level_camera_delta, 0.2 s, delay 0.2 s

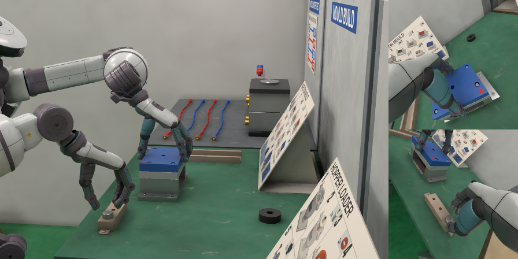R -222 511 1273, 1 100 1, 92 -1 38, 33, tips 22 32 153, 33 86 154, 9 85 154. L -94 473 1541, 1 100 0, -99 1 13, 111, tips 21 7 154, 34 -125 155, 9 -124 155. Camera 1381, 0 25 97, 100 1 0

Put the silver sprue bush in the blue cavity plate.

R500501500500500500505t499496501i500501501m500502500 L501470525500502500505t500503500i500499500m500497500
